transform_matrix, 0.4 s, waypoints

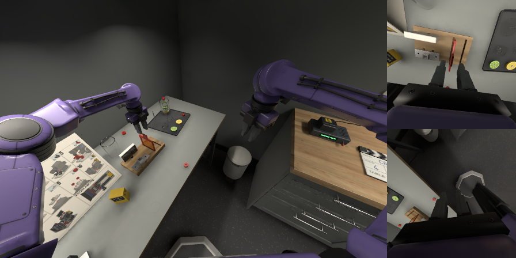R 440 -219 1186, 0 -1 -100, -87 -50 0, 22. L 628 250 1044, -4 2 -100, 85 -53 -4, 30. Base. Camera 131 -3 1536, 70 -3 -71, -4 -100 0
right matrix: 0.500 -0.866 0.004 0.440 -0.866 -0.500 -0.006 -0.219 0.007 -0.001 -1.000 1.186; gripper: 0.022
left matrix: 0.530 0.847 -0.035 0.628 0.848 -0.530 0.020 0.250 -0.002 -0.041 -0.999 1.044; gripper: 0.030
base: 0.000 0.000 0.000

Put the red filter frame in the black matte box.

right matrix: 0.500 -0.866 0.003 0.440 -0.866 -0.500 -0.005 -0.219 0.006 0.000 -1.000 1.185
left matrix: 0.522 0.852 -0.034 0.627 0.853 -0.522 0.019 0.250 -0.001 -0.039 -0.999 0.994
